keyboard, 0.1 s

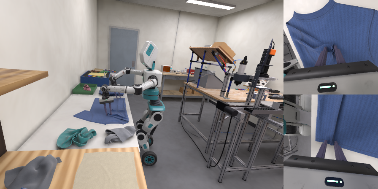R -251 606 1794, 34 94 5, -93 34 -16, 30. L -265 607 1273, 17 98 3, -97 17 -17, 30. Base. Camera 1455, 3 29 96, 100 -9 0

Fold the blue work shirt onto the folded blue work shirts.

R> a4 r9 s1 j1 L> a4 r9 s1 j1
